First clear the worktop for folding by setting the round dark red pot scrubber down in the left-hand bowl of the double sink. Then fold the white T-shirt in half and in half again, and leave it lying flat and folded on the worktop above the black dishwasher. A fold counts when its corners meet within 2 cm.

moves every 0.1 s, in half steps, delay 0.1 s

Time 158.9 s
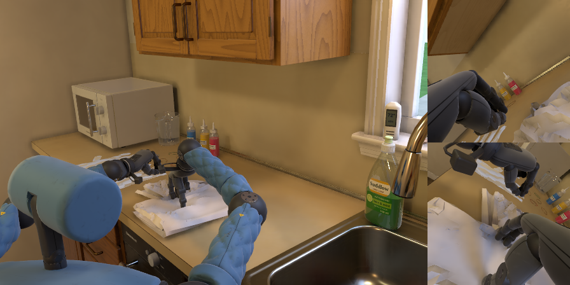C517 R465642556500600500463500593063t517507623i527587624m506587624r487540566e515611470 L443631596536571560464570439000t516458622i524448625m506448624r487459561e367616492

R503466500503498497500t501515499i500494500m500494499r500500497 L486488465500502500500t500504500i500496500m500497500r500501504
R507462502505498493500t500508500i500496500m500496500r500500498 L484488456497504503500t500507501i501494500m500495500r500501505
R512462508507496489500t499494500i500502499m500502500r500500501 L481490447495508504500r500500504e451478495
R520466514507494484500t499487501i500505500m500505501r500500503 L482490439494512505500t500506501i500495500m500495501
R527472519510492478500t500492500i500501500m500501500 L481492432491514508500t500504500i500496500m500496500
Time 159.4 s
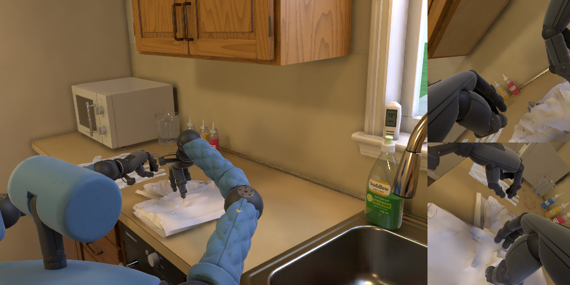C517 R467634558505600503461499592046t517519623i527582625m506581624r487540564e512607470 L439628587536573558461569439004t516464623i524442625m506443624r487460566e354614492

R531480524513490475500t500494500i500502500m500502500 L481496429489516509500t501503500m500496500
R535482525513490473500 L482498426488516510500t501503500i500497500m500497500
R538484526515490471500i500501500 L483500428488518510500m500497500
R538488526517490470500t500499500m500500501 L484500429488518510500t500503500i500497500m500497500
R539494527517490470500i500499500m500499500 L487502432488516510500e471462478
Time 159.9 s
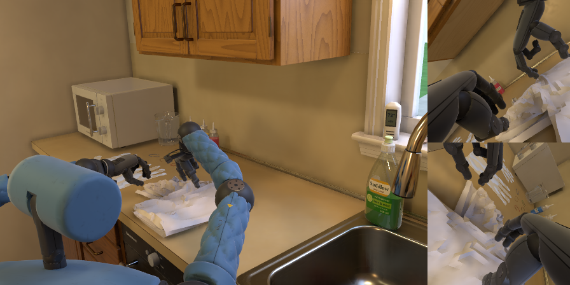C517 R478628567530594517452499588060t517509624i527585625m506585624r487540567e508603470 L433628566538581545445558440015t517469623i525437625m506437624r487460567e337604486

R539498527515488471500t500502500m500499500 L488504434488516510500t500503500i500498500m500498500
R538500526513490473500t500501500 L489506438489516509500
R535502523513490473500 L490508443491514508500i500498500m500498500
R530502519512490477500i500499500m500499500 L492508451492512507500
R526502515510494481500 L495506460492510507500
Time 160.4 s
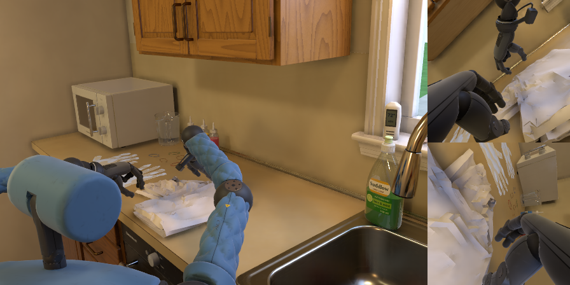C517 R488628575550580533443502582059t517509624i527584625m506584625r487540567e508605471 L430631550536588532433548443021t517472623i525434625m506434624r487460567e329598481

R519502510508496488500 L495504470494508505500
R512500505506496492500 L497502479
R506498500503498495500 L500500487498502501500
hold
hold
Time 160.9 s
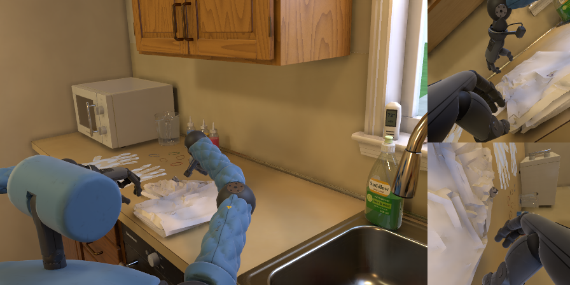C517 R492628578556573539441503581058t517509624i527584625m506584625r487540567e509606471 L429632544535590527429544445022t517472623i525434625m506434624r487460567e327598480

hold
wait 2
L502496499
L501496502
hold
L502498499
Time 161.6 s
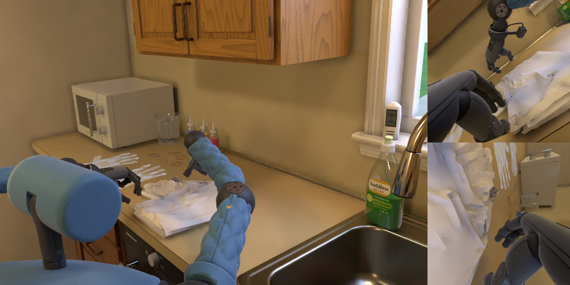C517 R492628578556573538441503581058t517509624i527584625m506584625r487540567e508606471 L430632545535590527429544445022t517472623i525434625m506434624r487460567e328599480

hold
hold
R499498496500502506500t500504500i500496500m500496500
R497500497499504511500t500507500i499492500m500492500
R494502500499506517500t500512500i499489500m500489500 L500500497
R492502499498508523500t500504500i500498500m500498500 L500504497
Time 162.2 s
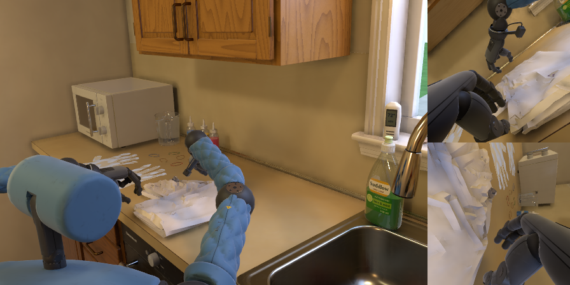C517 R492629578553576537443500582048t517514624i526578625m506578625r487540567e508606471 L430632545535590527429544445022t517472623i525434625m506434624r487460567e328599480

R492504499498510528500t501514498i500494499m500494498r500500498 L500504497e505500503
R492506499499510530500t500501500i500496500m500496500r500500499 L500502497
R492506499499510530500t500506500i499492500m500494500r500500501 L502502496
R490504498498510531500i500497501r500500501 L500504497
R489504499496510530500i500496500m500496500 L500504497
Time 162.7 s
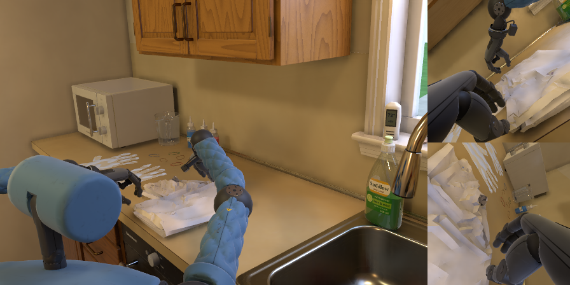C517 R489631579534589531452488587030t517524623i526569625m506570624r487540567e507608472 L430633545535590527429544445022t517472623i525434625m506434624r487460567e328598480

R489506499498510528500t500504500i500497500m500496500 L500502497
R490508498499510527500t500508498i500495499m500496499r500500499e497508503 L500504497
R493510498498508525500t500501500i500498500m500499500r500500501 L500506497
R493512498498506520500t500504499i500497499m500498499r500500499 L500510497
R492520497500504513500t501511497i500494498m500494498r500500497 L500514497
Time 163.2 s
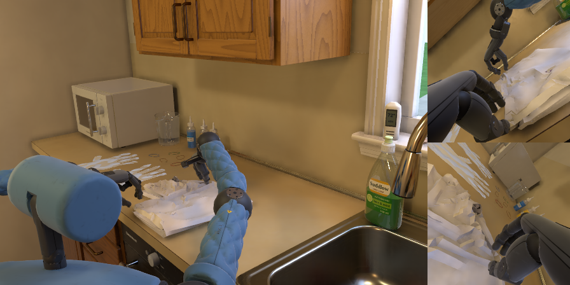C517 R485635580511596526464479591019t517529623i525564624m506566624r487540567e507611472 L430636545535590527429544445022t517472623i525434625m506434624r487460567e328599481

R496524495500502506500t500501500i500499500m500499500r500500499 L500516497
R497522497t500495501i500503501m500502501r500500501 L500514497
R497514497 L499512498
R498510494m500502501 L500508497
R500504494
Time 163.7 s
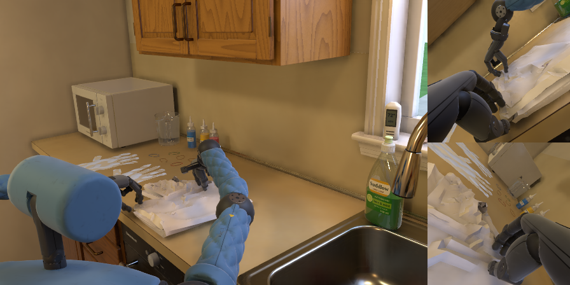C517 R484640580509596526466479591020t517528623i525565624m506565624r487540566e508614472 L430640546535590527429544445022t517472623i525434625m506434624r487460567e328601481

hold
L500498497
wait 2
Rt500503500i500497500m500496500 Lt500497500i500504500m500504500
Ri500496500m500495500 Lt500496500i500505500m500505500
R499498496t500504500i500495500m500495500 Li499505500
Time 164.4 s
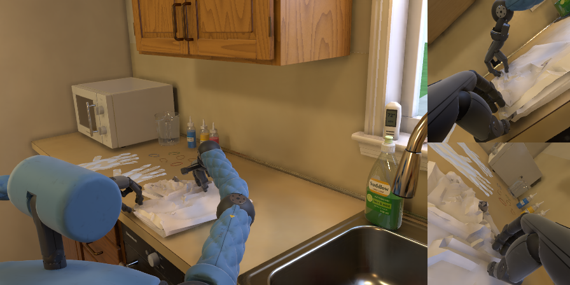C517 R484640580509596526466479592018t517529623i525564625m506564625r487540566e508614472 L430640546535590527429544445019t517471623i525435625m506436624r487460567e328602481

Ri500495500m500495500 Lt500497501i499506500m500505500
Rt500503500i500495500m500495500 Lt500497501i499506500m500505500
R500498494t500503500i500495500m500495500 Lt500496500i499506500m500505500
Rt500503500i500495500m500495500 Lt500494500i499506500m500505500
Rt500503501i500495500m500495500 Lt500494500i499506500m500505500
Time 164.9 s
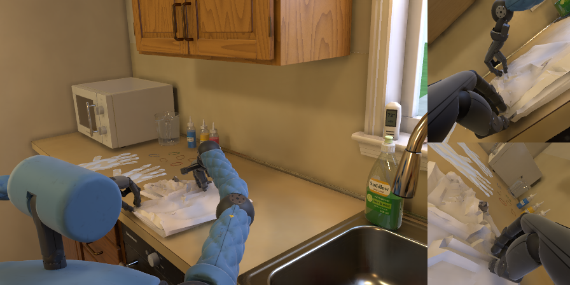C517 R484640580509596526466479591007t517533623i524557625m506557625r487540566e508614473 L430640546535590527429544445007t517466624i524443625m506443625r487460567e328602481

Rt500503501i499495500m500495500 Lt500495500i499507499m500505500
Rt500504500i499495500m500495500 Lt500494500m500505500
Rt500506500i500495499m500495500 Lt500494500i500504499m500505500
Rt500506500 Lt500493500m500504500
Rt500506500 Lt501491497i500505498m500503498
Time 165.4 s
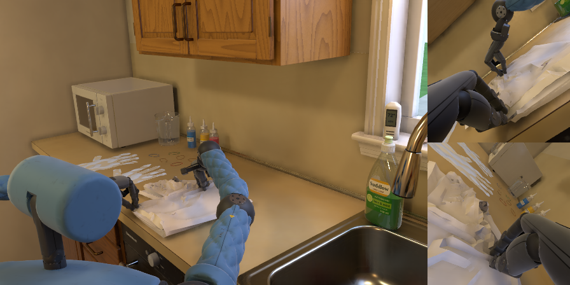C517 R484641580509596526466479591000t517538624i524551625m506549625r487540566e508614473 L430640546535590527429544445000t516461625i524449625m506450625r487460567e328602481

Rt500508499 Lt503478491i499512495m500510494r500500498
Rt501512496i500495498m500494497 Lt505467484i498519492m500515491r500500497
Rt503525489i499488495m500489493r500500497 Lt506464481i498521490m500516490
Rt506535481i498481491m500484489 Lt506466482r500500497
Rr500500497 Lr500500497
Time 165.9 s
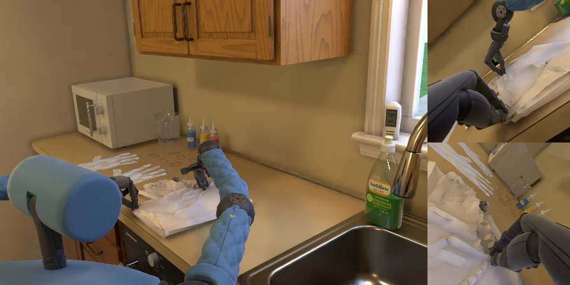C517 R484640580509596526466479592000t516543624i524551625m506547624r487540565e508614472 L430640546535590527429544445000t515457624i524451625m506453624r487459564e328602481

Rr500500497
Rt505531483r500500497 Lr500500497
Rr500500497 L500500497
R500498494r500500497 Lr500499497
R500500494
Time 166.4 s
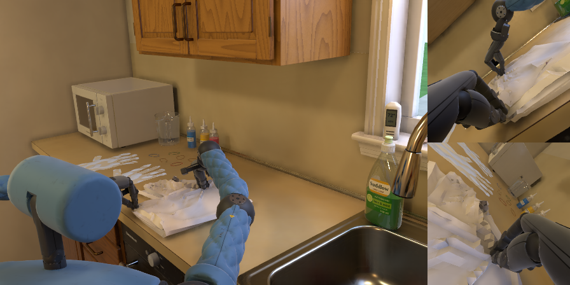C517 R484640580509596526466479591000t516545623i524551625m506546624r487540560e508614472 L430640546535590527429544445000t516457624i524450625m506453624r487459560e328602481

Rr500501498 Lr500499498
Rr500501498 Lr500499498
hold
R499498496r500501499 L500500497r500499499
hold
Rr500501499
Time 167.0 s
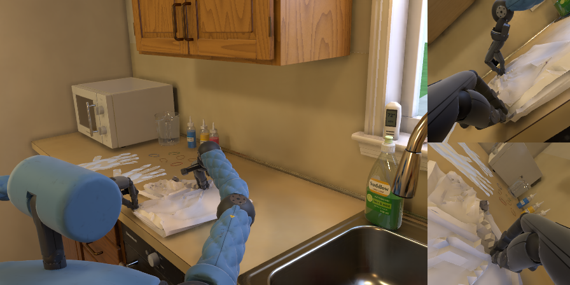C517 R484641580509596526466479592000t516545623i524551625m506546624r487542557e508614472 L430640546535590527429544445000t516457624i524450625m506453624r486458556e328602481

R500498494
hold
hold
R499496493 L502490496
R498494494 L502486493
R498492494 L503482492
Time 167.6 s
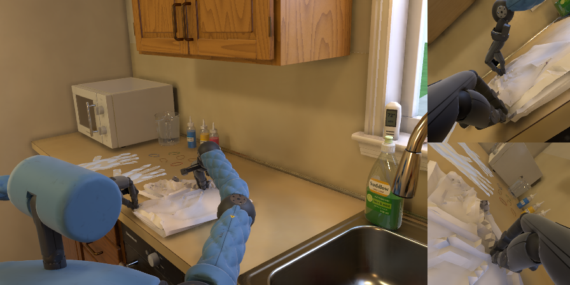C517 R484641580509596526466479592000t516545623i524551625m506546624r486543556e509614472 L430640546535590527429544445000t516457624i524450625m506453624r486457556e328602481

R495492491 L502484490
R495494491 L504486486
R495494491 L506490482e504490499
R493496492 L507494481t501501500i500499500m500496501r500501503
R493496492 L507498481r500502506
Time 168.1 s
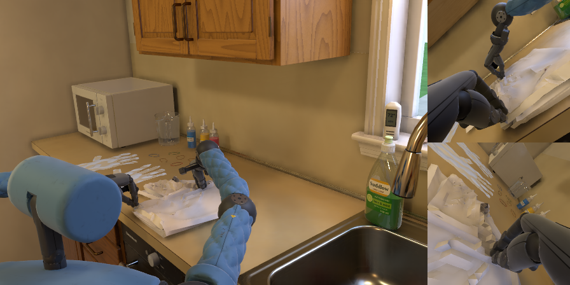C517 R483640579509596526466479591000t516545623i524551625m506546624r486543556e509614472 L431637543535590527429544445000t516457624i524450625m506453624r486457556e328599481

R493498492 L505502485r500502507
R496500493 L504504486t501496499i500502499m500500499r500501506
R498500494 L504504489t501493498i500504499m500502499r500500501
R498500494 L502504493t501495498i500503498r500499498
Lt501498499i500502499m500500501r500500498
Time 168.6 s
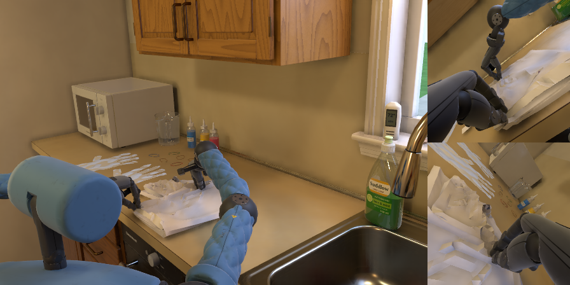C517 R481640579509596526466479592000t516545623i524551625m506546624r486543556e510614472 L432638540535590527429544445000t516458624i524447625m506449624r487459564e328599480

Lt501499499m500499500r500500501
Lt501497499i500502499m500500499r500501502
Li500503499m500501499
Lt500496499
L500496497m500502500r500499499
R499490496 L499490498m500501500r500499498
R499482496i499482492m500486491 L494482500i500502499
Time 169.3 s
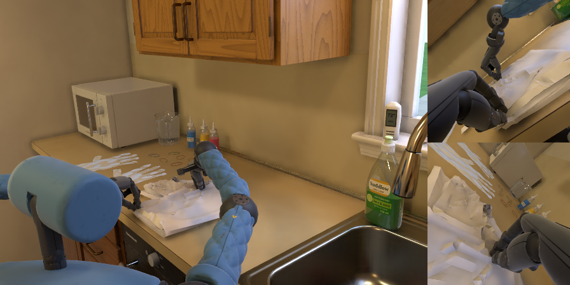C517 R481640579509596526466479592000t516545623i524551625m506546624r486543556e510614472 L432638540535590527429544445000t516458624i524447625m506450624r487459563e328600480

R495476494501500502500t504522489i499486494m500492494r500499502 L487476506t501499499i500500499m500499500r500501500
R489474493500498503500t502508496i500494497m500499498r500499505 L480472517t500501500i500499500m500498500r500501503
R484474493498496504500t501492500i501505499m500511501r500496507 L473476536500502500500t500509500i501491501m500491500r500501504
R477478491497494505500t500497500i500501499m500506501r500498507 L465484554t500504500i500497500m500496500
R471484491497492505500t500492501i501506500m500509501r500500506 L458490568498500501500t500508500i501494500m500492500r500500502
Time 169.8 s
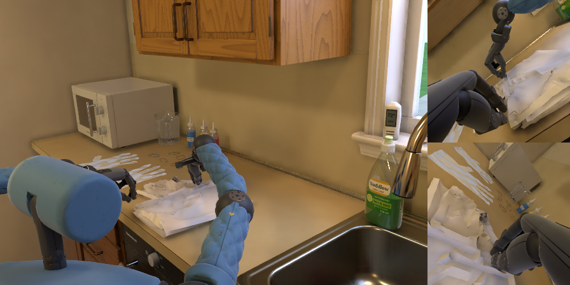C517 R479634578506597525465478591000t517542623i524554624m506551624r487540562e508612472 L427632546535590526428544446002t516462623i524443625m506444624r487460565e326599479

R468488490497492505500t500496501i500503501 L455494573t501502500i500499499m500498500
R467490489495494504500t500491500i501508500m500509500 L457498576t501507500i501494500m500493500
R468492488497494503500t500498500i500502500m500503500 L460500576t500502500i500498500m500498500
R468496488500496503500t500493500i501507500m500506500 L463502574t500507500i501493500m500493500e539534524
R473500487t500498500i500503500m500502500e490498503 L469504566t500502500i500498500m500498500e545526525
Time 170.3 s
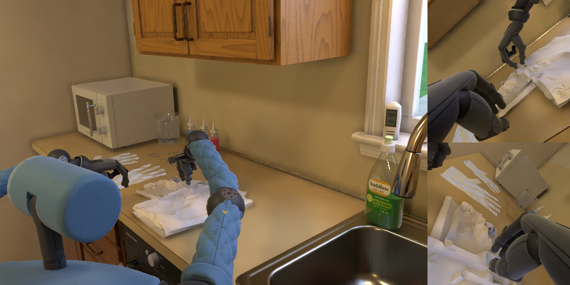C517 R469632576501597523459480589011t517533624i525561625m506561624r487541567e503611473 L414632569535590525428543445015t517469623i525437625m506437624r487460567e332610485

R480500488t500492500i501508500m500507500 L479502549t500507500i501493500m500493500
R487496490t500490500i501510500m500510500 L486502530
R493498492 L493500514
hold
hold
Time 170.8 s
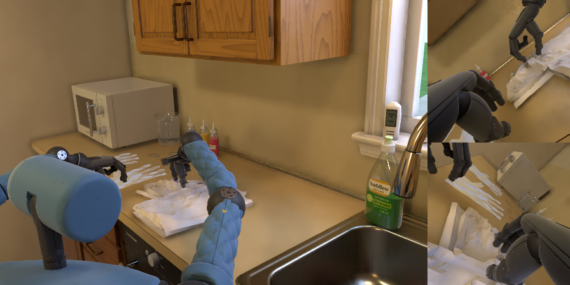C517 R465633575501597523460480589033t517522624i526572625m506572624r487541567e503610473 L410633578535590526428543445029t517476623i526430625m506431624r487460567e337613488

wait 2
L500498497
R500502494500498500500
R500508494
R500516494
R502522493499500498500
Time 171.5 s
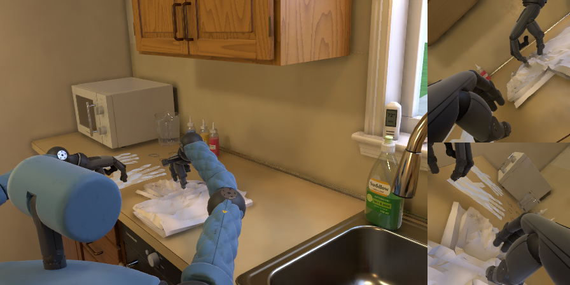C517 R465634575500597523459480589035t516521624i526573625m506573624r487541567e504611473 L410633578534590526428543445029t517476623i526430625m506430624r487460567e337613488

R502522493
R500518494
R500514494
R500510494
R500504494
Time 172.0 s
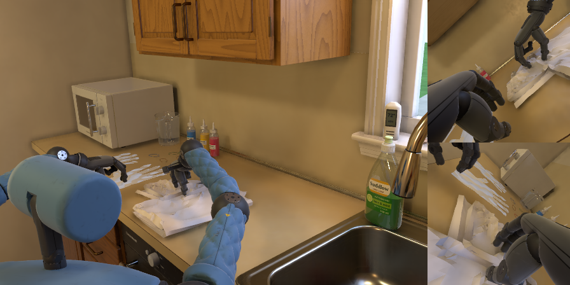C517 R465639575501598522459481589035t516521624i526573625m506573624r487541567e505614473 L410634578534590526428543445029t517476623i526430625m506430624r487460567e337613488

R502500496
hold
hold
Rt500505500i499495500m500496500
hold
Rt500505500i499495500m500496500
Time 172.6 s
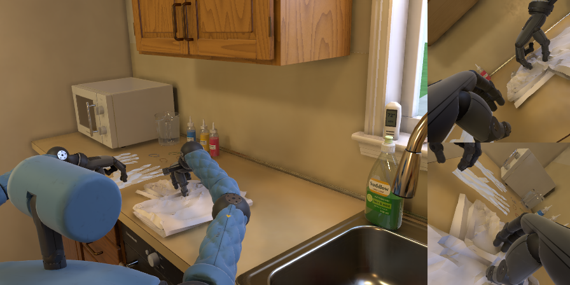C517 R465640575501598522459481589031t517523624i526571625m506571624r487541567e506614473 L410633578534590526428543445029t517476623i526430625m506430624r487460567e337613488

Rt500504500i499494500m500496500
Rt500504500i499494500m500496500
Rt500504500i499494500m500496500
Rt500504500i499494500m500496500
Rt500504500i499494500m500496500
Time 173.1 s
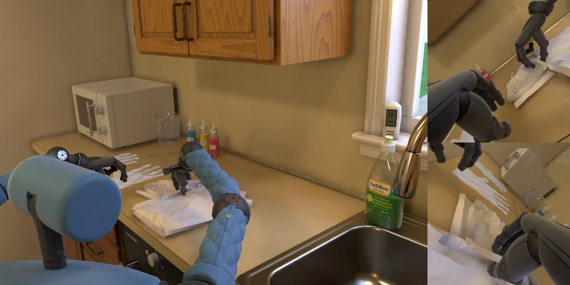C517 R465640575501598522459481589018t517529624i525562625m506565624r487541567e506614473 L410634578534590526428543445029t517476623i526430625m506430624r487460567e337613488

Rt500505500i499494500m500495500
Rt500505500i499493499m500495500
Rt500505500i499493500m500495500
Rt500505500i499494500m500495500
Rt500505500i499494499m500495500
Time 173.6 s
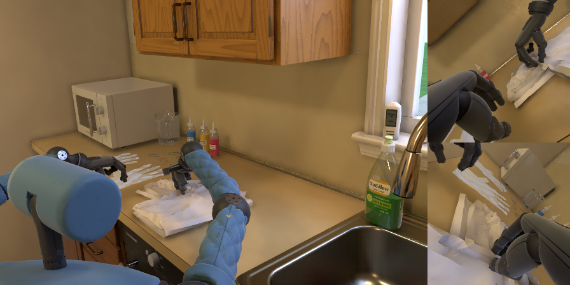C517 R465640575501598522459481589003t517536624i524553625m506558624r487541567e506614473 L410633578534590526428543445029t517476623i526430625m506430624r487460567e337613488

Rt500505500m500495500
Rt500507500m500495500
Rt501503499i500497499m500495500
Rm500495500
Rt502517494i499491497m500494497r500500499
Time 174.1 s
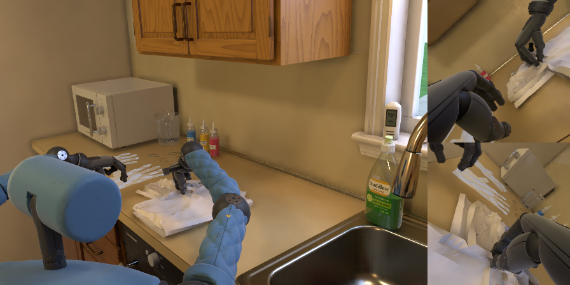C517 R465640575501598522459481589000t516538625i524551625m506551625r487541567e506614473 L410633578534590526428543445029t517476623i526430625m506430624r487460567e337613488

Rt504530488i499486494m500490493r500500497
Rt506539481i498481491m500486490
Rr500500497
Rr500500497
R500500494r500500497
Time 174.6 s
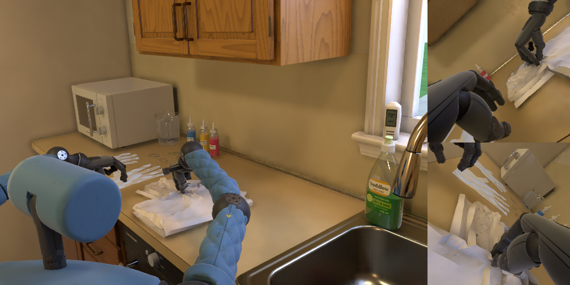C517 R465640575501598522459480589000t515540624i524548624m506550624r487541564e506614473 L410633578534590526428543445029t517476623i526430625m506430624r487460567e337613488

Rr500500497
Rr500500497
R500498497
Rr500501497
hold
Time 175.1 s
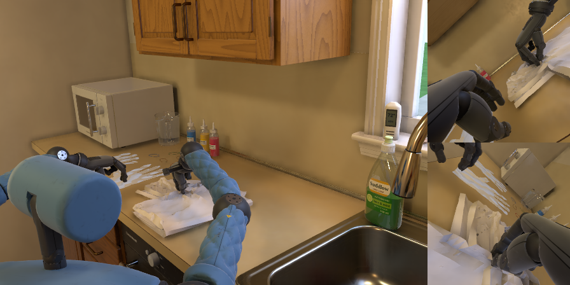C517 R465641575501598522459481589000t515540624i524548624m506550624r487541559e506614473 L410633578534590526428543445029t517476623i526430625m506430624r487460567e337613488

hold
Rr500501499
R500500494
hold
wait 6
R498496494501500502500
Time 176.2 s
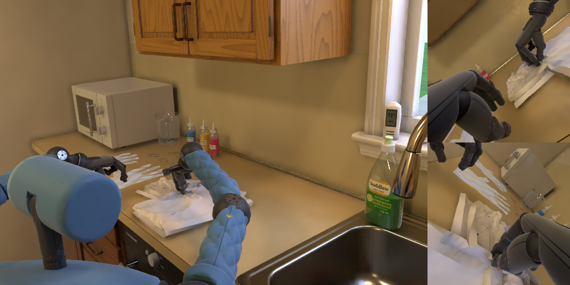C517 R465641575501598522459481589000t515540624i524548624m506550624r486542556e506614473 L410633578534590526428543445029t517476623i526430625m506430624r487460567e337613488

R496494493
R495494488
R491494487
R491494487
R492496488
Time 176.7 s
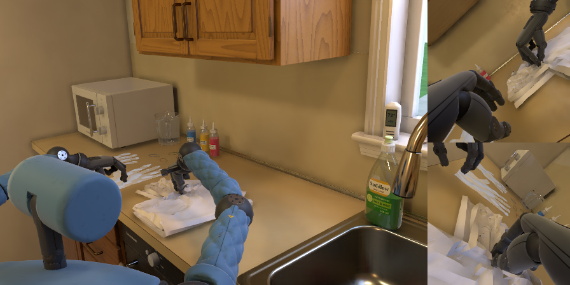C517 R464640573501597522459480589000t515540624i524548624m506550624r486542556e507614473 L410633578534590526428543445029t517476623i526430625m506430624r487460567e337613488

R497498490
hold
hold
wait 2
R496496493
R494494490
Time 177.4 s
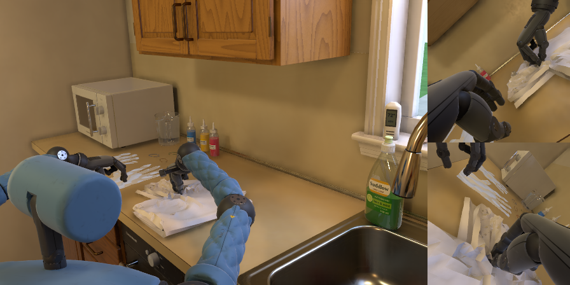C517 R463640572500597522459480589000t515540624i524548624m506550624r486542556e508614472 L410633578534590526428543445029t517476623i526430625m506430624r487460567e337613488

R490492485
R489492481
R487494479
R490496482
R491496487
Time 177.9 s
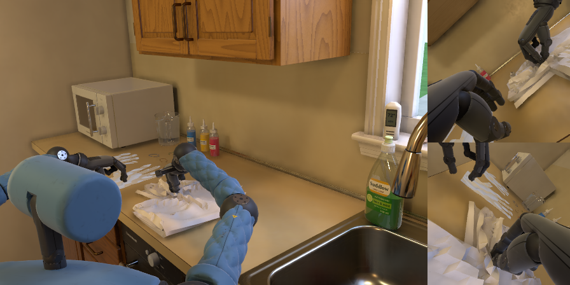C517 R460639568501597523459480589000t515540624i524548624m506550624r486542556e511614472 L410633578534590526428543445029t517476623i526430625m506430624r487460567e337613488

R494496490e496494501
R495498491
hold
R500496497
hold
